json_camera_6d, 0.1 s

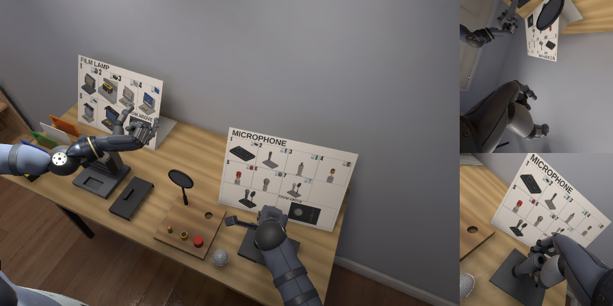R 101 230 881, -6 61 79, 31 -74 60, 23, tips 10 27 124, 31 61 125, 9 68 125, -10 43 56, -22 42 51. L -235 -101 784, 39 -87 30, -89 -44 -12, 39, tips 16 -10 124, 15 -84 125, 6 -43 74, -10 -40 66, -22 -40 59. Camera 1776, 1 -62 -78
{"right": {"position": [0.101, 0.230, 0.881], "rotation": [-0.948, -0.281, 0.147, 0.312, -0.739, 0.597], "gripper": 0.023, "thumb": [0.010, 0.027, 0.124], "index": [0.031, 0.061, 0.125], "middle": [0.009, 0.068, 0.125], "ring": [-0.010, 0.043, 0.056], "little": [-0.022, 0.042, 0.051]}, "left": {"position": [-0.235, -0.101, 0.784], "rotation": [-0.240, 0.219, 0.946, -0.888, -0.444, -0.123], "gripper": 0.039, "thumb": [0.016, -0.010, 0.124], "index": [0.015, -0.084, 0.125], "middle": [0.006, -0.043, 0.074], "ring": [-0.010, -0.040, 0.066], "little": [-0.022, -0.040, 0.059]}}

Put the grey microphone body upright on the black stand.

{"right": {"position": [0.102, 0.230, 0.881], "rotation": [-0.715, -0.581, 0.388, 0.697, -0.554, 0.455], "gripper": 0.008, "thumb": [0.026, 0.071, 0.102], "index": [0.020, 0.036, 0.113], "middle": [0.006, 0.045, 0.115], "ring": [-0.010, 0.043, 0.056], "little": [-0.022, 0.042, 0.050]}, "left": {"position": [-0.234, -0.101, 0.784], "rotation": [-0.241, 0.219, 0.946, -0.887, -0.444, -0.123], "gripper": 0.039, "thumb": [0.016, -0.010, 0.124], "index": [0.015, -0.084, 0.125], "middle": [0.006, -0.043, 0.074], "ring": [-0.010, -0.040, 0.066], "little": [-0.022, -0.040, 0.060]}}
